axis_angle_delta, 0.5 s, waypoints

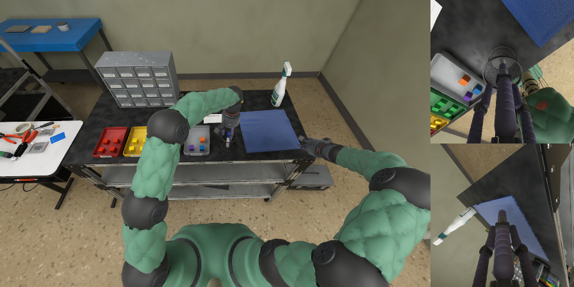R 541 -485 69, 72 4 -70, -69 -4 -72, 32. L 577 -88 118, 0 1 -100, -26 -96 0, 44. Camera 47 -5 790, 57 -1 -82, -3 -100 0

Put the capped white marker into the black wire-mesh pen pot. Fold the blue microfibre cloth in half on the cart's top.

right position: 0.1 0.1 0.0; rotation: 0.83 -0.30 -0.47 0.5
left position: -0.7 0.5 4.7; rotation: -0.68 -0.72 0.13 0.2
